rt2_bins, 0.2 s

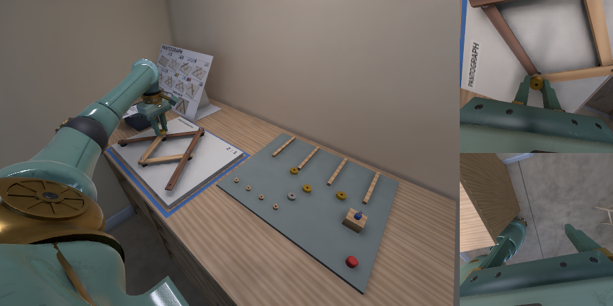R 381 -469 1098, 0 0 -100, 0 -100 0, 110. L 429 679 913, 0 -1 -100, -98 -21 0, 25. Base. Camera 159 58 1310, 56 53 -63, 69 -73 0

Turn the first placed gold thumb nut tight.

0 128 128 128 128 128 128 0 128 128 128 128 127 47 210 128 128 128
